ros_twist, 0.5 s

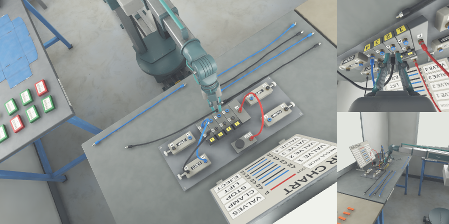R 888 -50 108, 41 -5 -91, 40 91 13, 11. Base. Camera 1158 -243 1066, -36 1 -93, 51 84 -19

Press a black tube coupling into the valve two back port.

twist: {linear: {x: 0.079, y: 0.002, z: -0.030}, angular: {x: -0.25, y: -0.20, z: 0.18}}
gripper: {position: 0.000}
cmd_vel: {linear: {x: 0.000, y: 0.000}, angular: {z: 0.000}}
